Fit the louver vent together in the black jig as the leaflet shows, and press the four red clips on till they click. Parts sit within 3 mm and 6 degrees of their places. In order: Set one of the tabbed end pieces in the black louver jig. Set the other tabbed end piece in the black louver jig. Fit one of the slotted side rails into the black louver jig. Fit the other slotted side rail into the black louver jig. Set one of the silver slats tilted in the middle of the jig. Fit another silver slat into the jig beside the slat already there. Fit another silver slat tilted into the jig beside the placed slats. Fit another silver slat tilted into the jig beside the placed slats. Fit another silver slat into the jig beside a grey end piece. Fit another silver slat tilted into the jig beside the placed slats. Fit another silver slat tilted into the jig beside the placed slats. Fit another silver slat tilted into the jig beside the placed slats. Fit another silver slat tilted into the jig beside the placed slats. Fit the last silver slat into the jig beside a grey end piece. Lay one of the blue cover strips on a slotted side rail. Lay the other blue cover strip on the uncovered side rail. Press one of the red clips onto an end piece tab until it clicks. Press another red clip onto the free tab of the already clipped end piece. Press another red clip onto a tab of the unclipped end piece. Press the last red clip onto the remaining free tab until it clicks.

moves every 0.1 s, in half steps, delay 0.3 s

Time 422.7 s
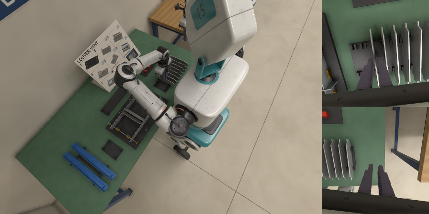C567 R529701464500600500567500574014e603641457 L488728397500600500554500584007e450631339

hold
L500478500
L497456496
L485434478503500499500
L470424458504500497500
L457440437506500494500
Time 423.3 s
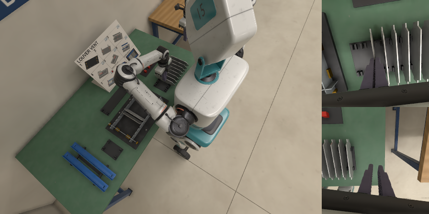C567 R529701464500600500567500574014e603641457 L488727397500600500554500584002e450630339

L445466422508500493500
L440484414510500494500
L439492412508500493500
L439494412508500493500e470516364
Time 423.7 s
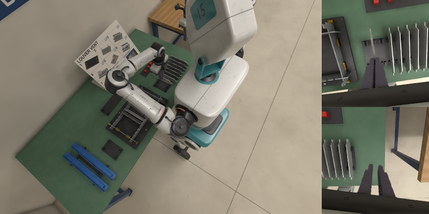C567 R529701464500600500567500574014e603641457 L482712388502600504554496584002e444623324

L437494411508500493500e483522361
L439494412508500493500
L439496412507500495500
L437496411507500495500
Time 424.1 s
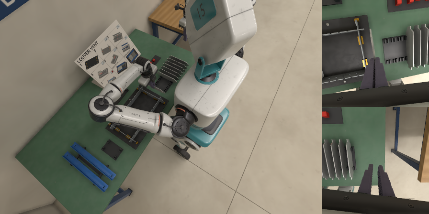C567 R529701464500600500567500574014e603641457 L469710369508599513553485583002e434624294

L436494412508500493500
L437494411508500493500
L437494411507500495500
L437494411507500495500
